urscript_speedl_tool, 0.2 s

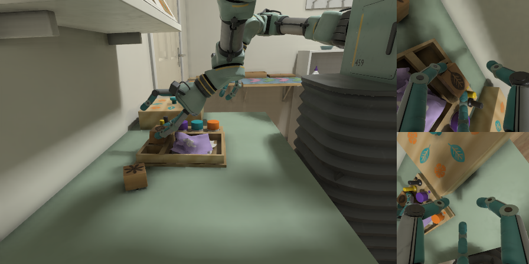R 75 142 784, -37 93 -10, 90 38 22, 60, tips 0 -38 147, 33 19 146, -33 19 146. L -115 182 574, -80 60 4, -60 -80 9, 82, tips 0 58 147, 39 -21 151, -39 -21 151. Base. Camera 261, -1 35 94, 100 3 0

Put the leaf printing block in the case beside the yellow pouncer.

speedl(in_tool([0.000, 0.000, 0.000, 0.00, 0.00, 0.00]), a=5) # right
rq_move(147) # right
set_thumb([0.000, 0.000, 0.000]) # right
set_index([0.000, 0.000, 0.000]) # right
set_middle([0.000, 0.000, 0.000]) # right
speedl(in_tool([0.009, -0.002, 0.020, 0.25, -0.11, -0.10]), a=5) # left
rq_move(135) # left
set_thumb([0.000, 0.000, 0.000]) # left
set_index([0.000, 0.000, 0.000]) # left
set_middle([0.000, 0.000, 0.000]) # left
set_base([0.000, 0.000, 0.00])
